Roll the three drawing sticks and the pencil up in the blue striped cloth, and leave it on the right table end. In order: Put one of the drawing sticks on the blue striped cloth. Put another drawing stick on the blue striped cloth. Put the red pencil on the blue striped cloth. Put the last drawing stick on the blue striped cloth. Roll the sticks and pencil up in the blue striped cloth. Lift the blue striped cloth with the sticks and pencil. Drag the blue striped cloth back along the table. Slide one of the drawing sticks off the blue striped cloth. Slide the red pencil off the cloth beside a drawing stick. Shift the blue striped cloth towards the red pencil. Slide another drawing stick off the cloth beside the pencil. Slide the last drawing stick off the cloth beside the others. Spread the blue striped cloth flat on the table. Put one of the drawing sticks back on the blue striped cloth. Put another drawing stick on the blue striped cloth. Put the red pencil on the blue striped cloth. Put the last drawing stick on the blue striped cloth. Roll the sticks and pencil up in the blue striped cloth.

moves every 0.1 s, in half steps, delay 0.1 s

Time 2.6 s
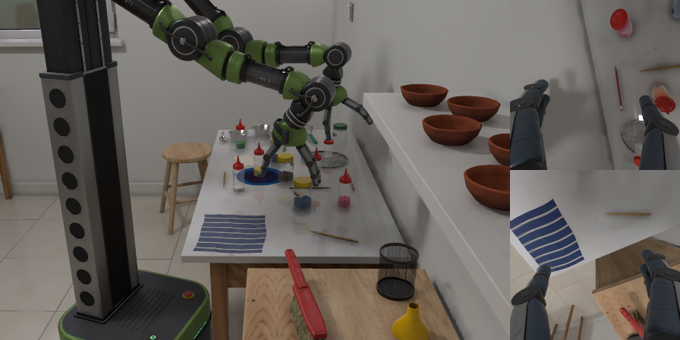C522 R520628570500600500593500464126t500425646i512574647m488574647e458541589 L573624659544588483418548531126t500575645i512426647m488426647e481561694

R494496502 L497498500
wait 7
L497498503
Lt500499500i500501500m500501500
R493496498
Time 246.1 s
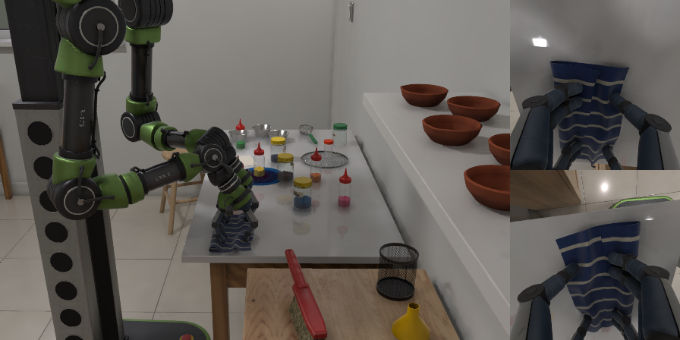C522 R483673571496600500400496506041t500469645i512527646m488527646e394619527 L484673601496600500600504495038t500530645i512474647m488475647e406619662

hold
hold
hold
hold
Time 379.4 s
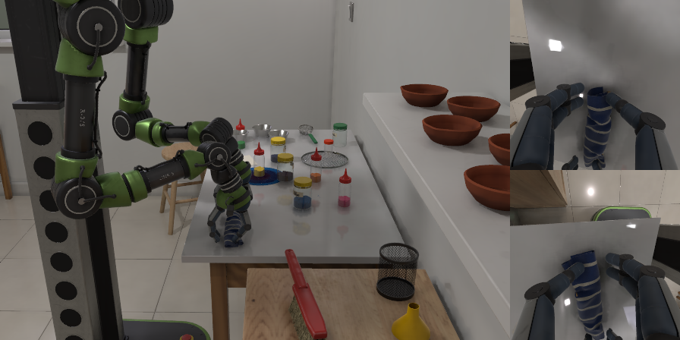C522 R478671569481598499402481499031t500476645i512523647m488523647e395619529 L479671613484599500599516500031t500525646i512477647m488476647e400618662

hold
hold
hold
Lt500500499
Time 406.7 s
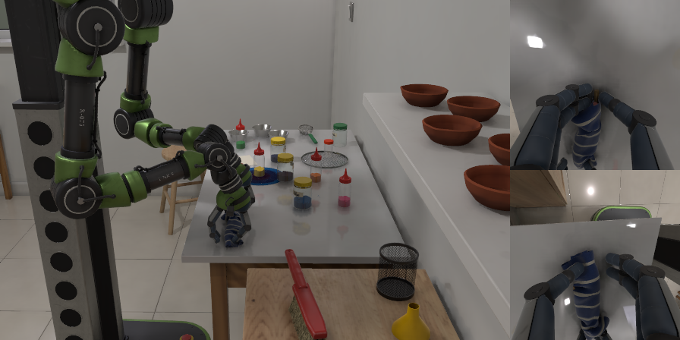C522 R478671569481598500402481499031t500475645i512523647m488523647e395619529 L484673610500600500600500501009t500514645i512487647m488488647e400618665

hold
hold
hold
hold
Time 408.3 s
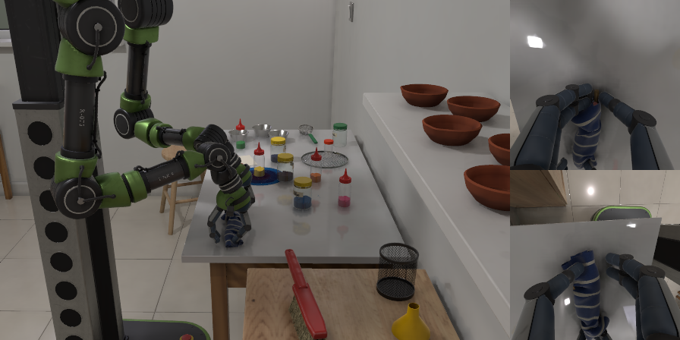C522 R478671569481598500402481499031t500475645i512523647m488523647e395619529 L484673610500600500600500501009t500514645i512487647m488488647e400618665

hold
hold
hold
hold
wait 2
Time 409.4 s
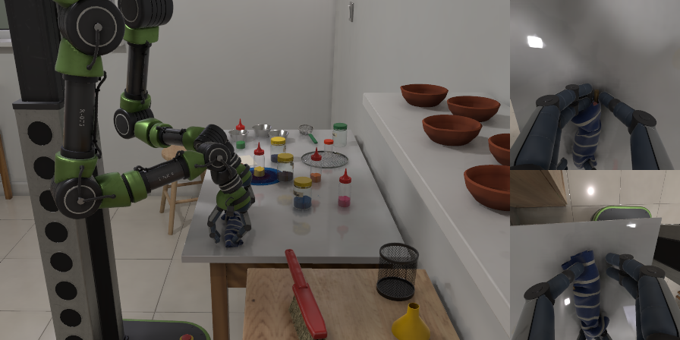C522 R478671569481598500402481499031t500475645i512523647m488523647e395619529 L484673610500600500600500501009t500514645i512487647m488488647e400618665

hold
hold
hold
hold
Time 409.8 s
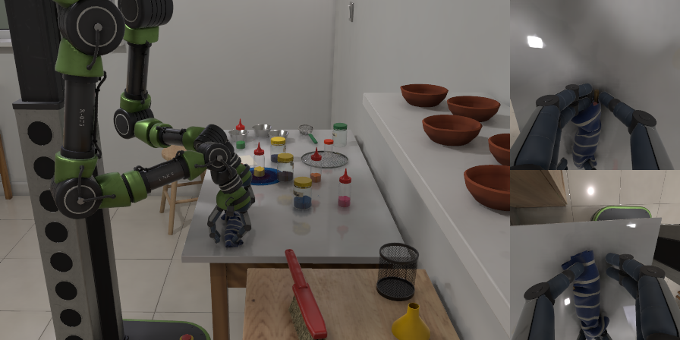C522 R478671569481598500402481499031t500475645i512523647m488523647e395619529 L484673610500600500600500501009t500514645i512487647m488488647e400618665

hold
hold
hold
hold
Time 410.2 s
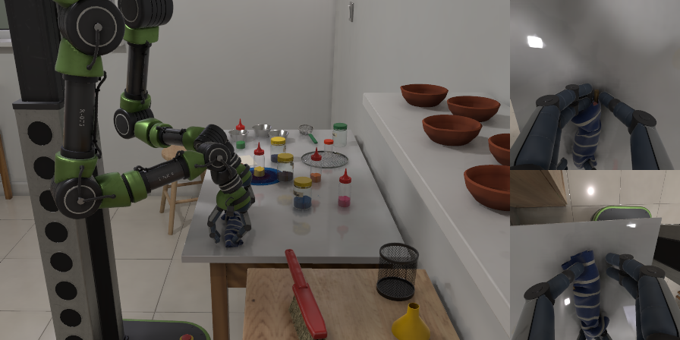C522 R478671569481598500402481499031t500475645i512523647m488523647e395619529 L484673610500600500600500501009t500514645i512487647m488488647e400618665

hold
Rt500497501
hold
hold
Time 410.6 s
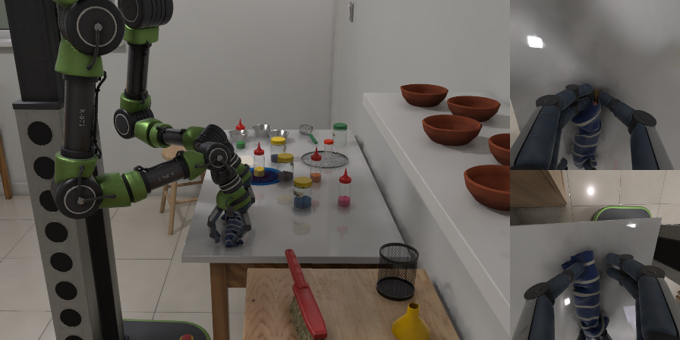C522 R478671569481598500402481499031t500475645i512523647m488523647e395619529 L484673610500600500600500501009t500514645i512487647m488488647e400618665

hold
hold
hold
hold
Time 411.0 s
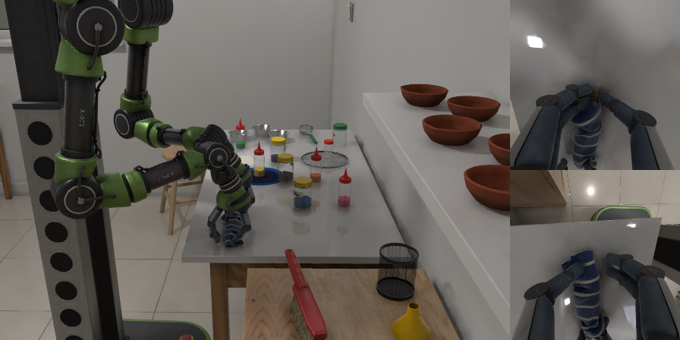C522 R478671569481598500402481499031t500475646i512523647m488523647e395619529 L484673610500600500600500501009t500514645i512487647m488488647e400618665

hold
hold
hold
hold
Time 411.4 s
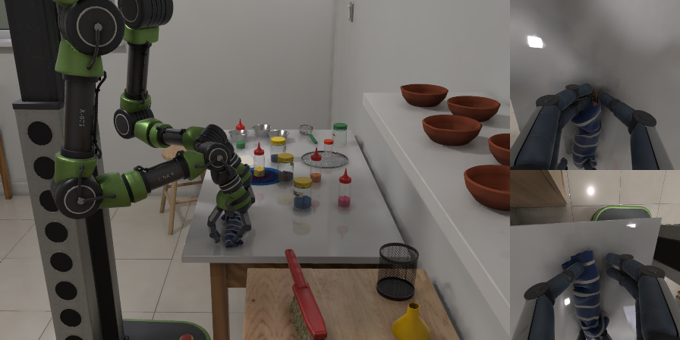C522 R478671569481598500402481499031t500475646i512523647m488523647e395619529 L484673610500600500600500501009t500514645i512487647m488488647e400618665

hold
hold
hold
hold
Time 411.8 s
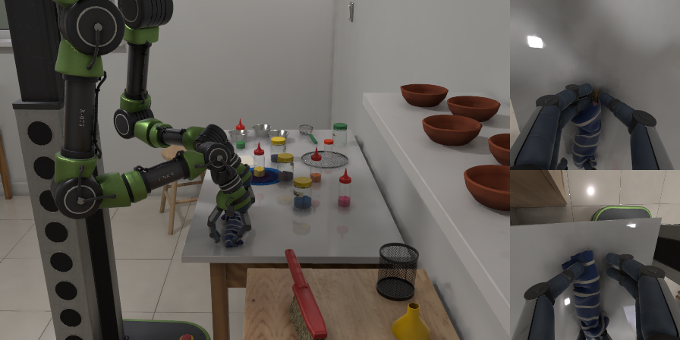C522 R478671569481598500402481499031t500475646i512523647m488523647e395619529 L484673610500600500600500501009t500514645i512487647m488488647e400618665

hold
hold
hold
hold
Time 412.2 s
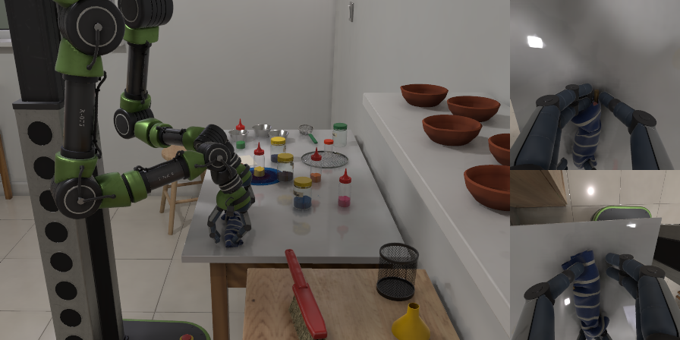C522 R478671569481598500402481499031t500475646i512523647m488523647e395619529 L484673610500600500600500501009t500514645i512487647m488488647e400618665

Rt500496501
hold
hold
hold
hold
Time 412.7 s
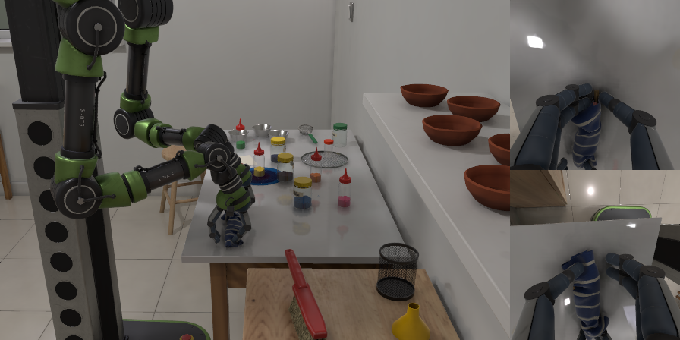C522 R478671569481598500402481499031t500475646i512523647m488523647e395619529 L484673610500600500600500501009t500514645i512487647m488488647e400618665

hold
hold
hold
hold
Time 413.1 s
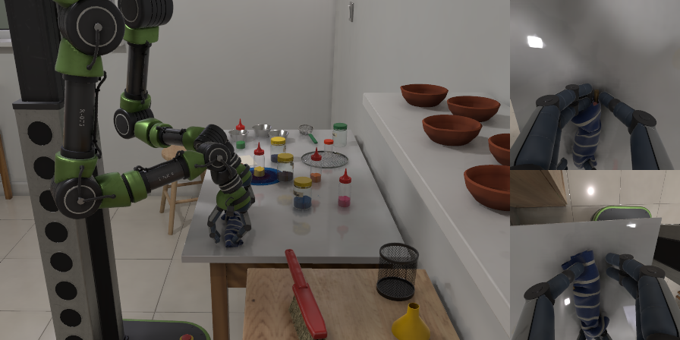C522 R478671569481598500402481499031t500475646i512523647m488523647e395619529 L484673610500600500600500501009t500514645i512487647m488488647e400618665

hold
hold
Lt500495500i500506500m500505500
L500502497
Lt500495500i500506500m500505500
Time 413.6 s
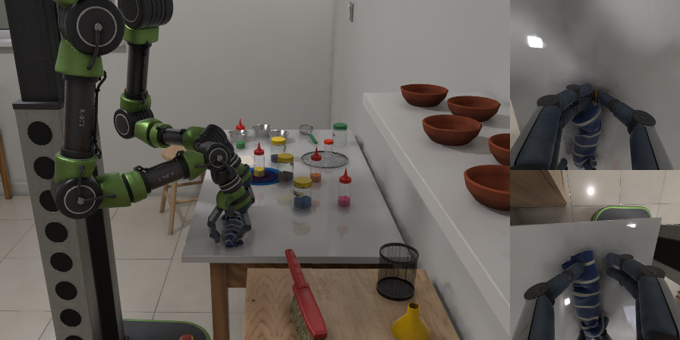C522 R478671569481598500402481499031t500475646i512523647m488523647e395619529 L484673610500600500600500501005t500512646i512490647m488489647e400618665

Lt500495500i500506500m500506500
L500500500t500499500i500501500m500506500
Li500500499m500507499
Rt500497501 Lm500508499
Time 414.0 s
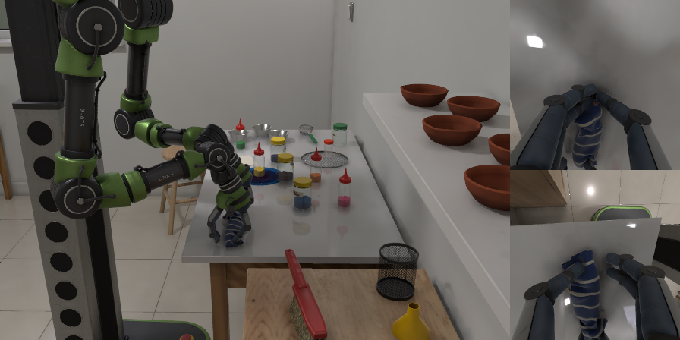C522 R478671569481598500402481499031t500475646i512523647m488523647e395619529 L484673610500600500600500500000t500511647i512494647m488492648e400618665

Lt500494498i500504499m500505498
Lt500492497i500506499m500505497
hold
hold
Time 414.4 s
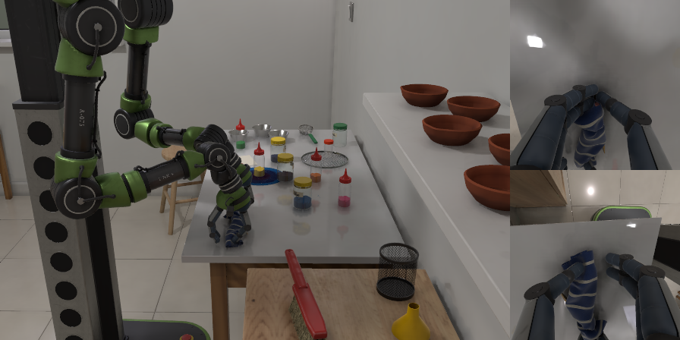C522 R478671569481598500402481499031t500475646i512523647m488523647e395619529 L484673610500600500600500500000t500510646i512497646m488493648e400618665

hold
hold
hold
hold
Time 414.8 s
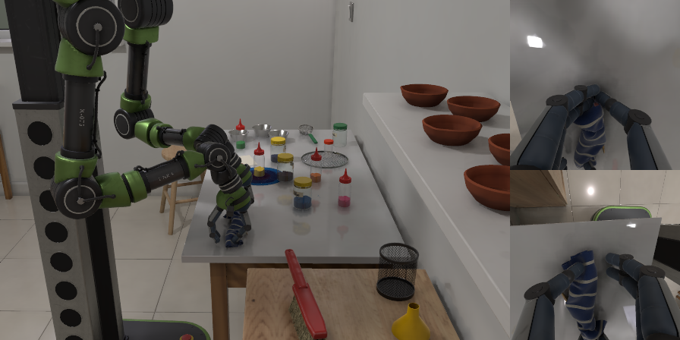C522 R478671569481598500402481499031t500475646i512523647m488523647e395619529 L484673610500600500600500500000t500509646i512498646m488493647e400618665

hold
hold
hold
hold
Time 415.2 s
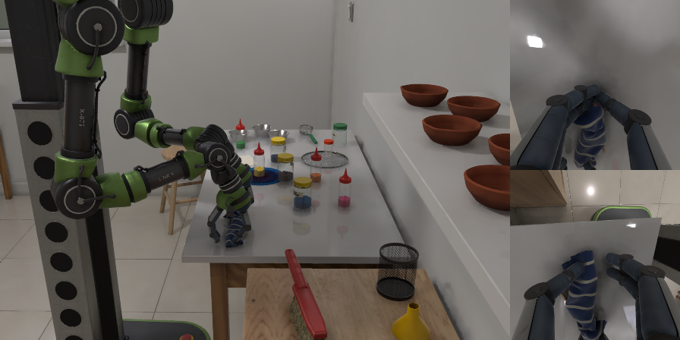C522 R478671569481598500402481499031t500475646i512523647m488523647e395619529 L484673610500600500600500501000t500509646i512498646m488493647e400618665

hold
hold
hold
hold
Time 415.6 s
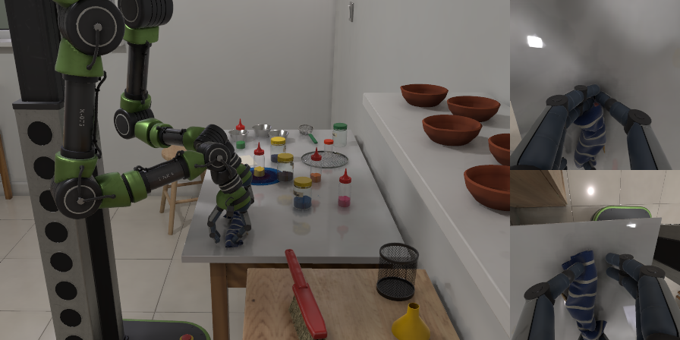C522 R478671569481598500402481499031t500475646i512523647m488523647e395619529 L484673610500600500600500500000t500509646i512498646m488493647e400618665

hold
hold
hold
hold
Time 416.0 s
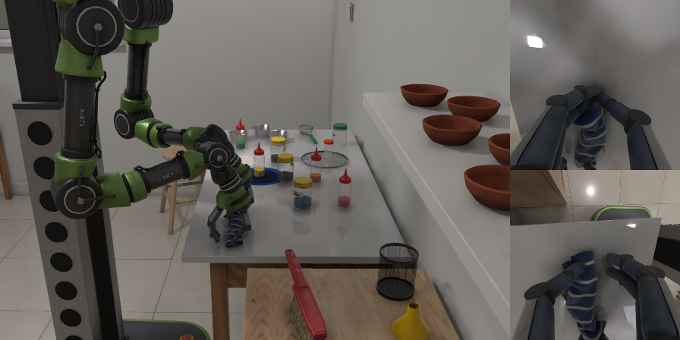C522 R478671569481598500402481499031t500475646i512523647m488523647e395619529 L484673610500600500600500500000t500509646i512498646m488493647e400618665

hold
hold
hold
hold
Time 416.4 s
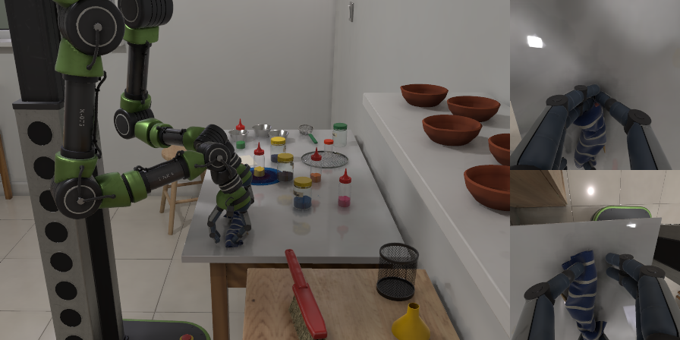C522 R478671569481598500402481499031t500475646i512523647m488523647e395619529 L484673610500600500600500500000t500509646i512498646m488493647e400618665

hold
hold
hold
hold
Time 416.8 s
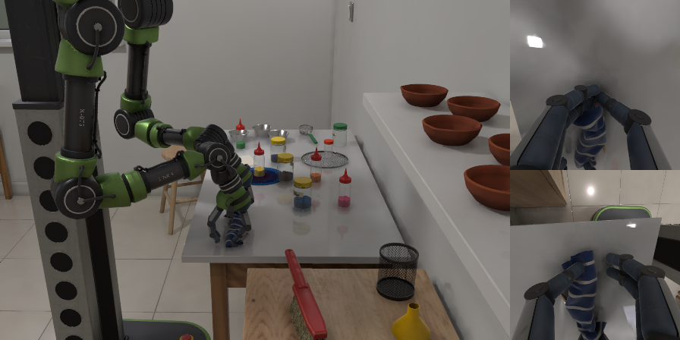C522 R478671569481598500402481499031t500475646i512523647m488523647e395619529 L484673610500600500600500500000t500509646i512498646m488493647e400618665

hold
hold
hold
hold
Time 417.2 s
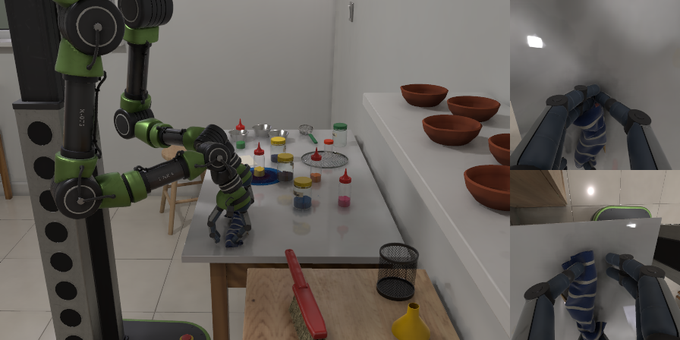C522 R478671569481598500402481499031t500475646i512523647m488523647e395619529 L484673610500600500600500500000t500509646i512498646m488493647e400618665

hold
Rt500497500
hold
hold
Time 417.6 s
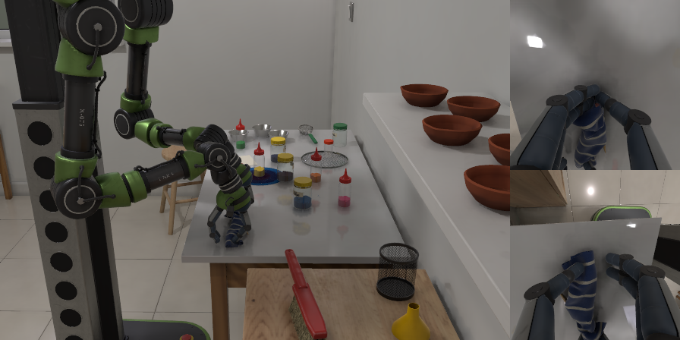C522 R478672569481598500402481499031t500475645i512523647m488523647e395619529 L484673610500600500600500500000t500509646i512498646m488493647e400618665

Rt500497501
hold
hold
hold
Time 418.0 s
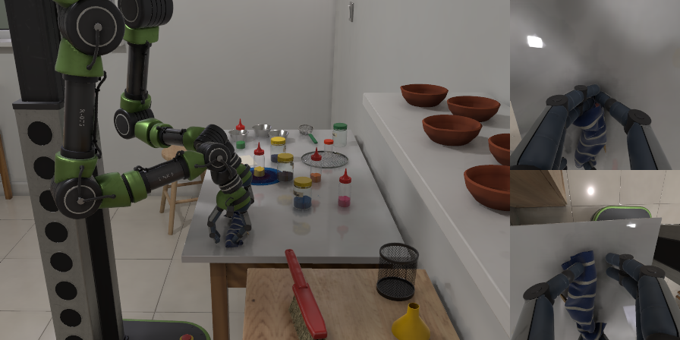C522 R478672569481598500402481499032t500475645i512523647m488523647e395619529 L484673610500600500600500500000t500509646i512498646m488493647e400618665

hold
hold
hold
hold
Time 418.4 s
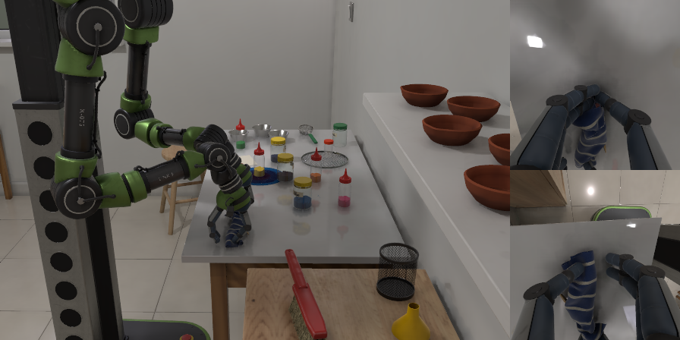C522 R478672569481598500402481499032t500475645i512523647m488523647e395619529 L484673610500600500600500500000t500509646i512498646m488493647e400618665

hold
L498502504498502501500
L498502507498504501500
L496502511500504500500
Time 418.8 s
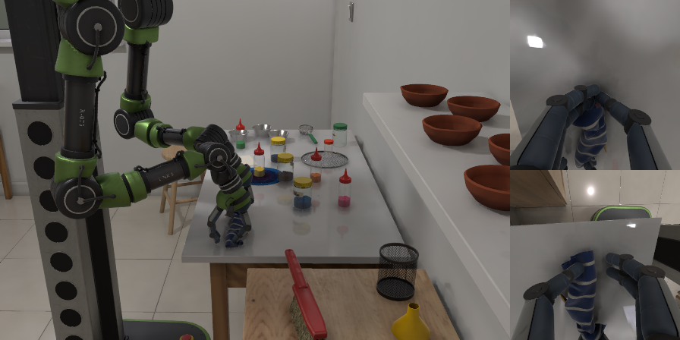C522 R478672568481598500402481499032t500475645i512523647m488523647e395619529 L484673610500600500600500500000t500509646i512498646m488493647e400618665

Rt500498502 L496502511500504500500
L497502513500504500500
L497502513500506500500
Rt500497501 L497502513
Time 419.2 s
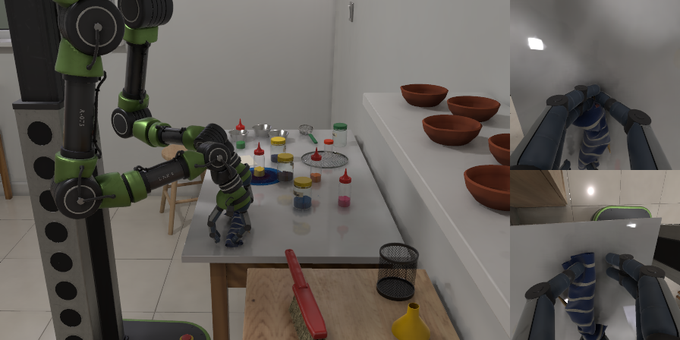C522 R478671569481598500402481499031t500476646i512523647m488523647e395619529 L484673612500600500600500497000t500509646i512498646m488493647e398617665

L497502513502506499500
L499502511
Rt500497500 L499502511500506500500
L499502511
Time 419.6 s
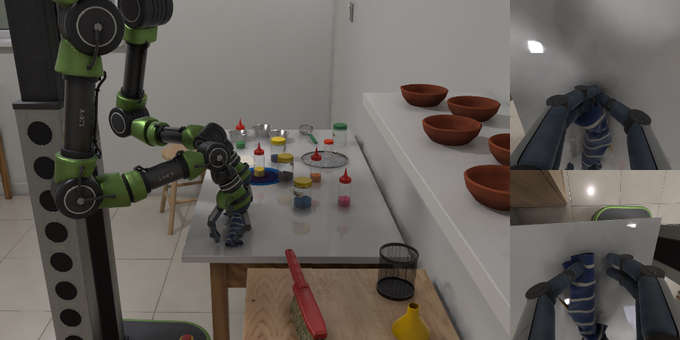C522 R478671569481598500402481499031t500476646i512523647m488523647e395619529 L483673614500600500600500494000t500509646i512498646m488493647e396617666

Rt500497500 L497502513500506500500
L497502513
L497502513501506502500
L497502513
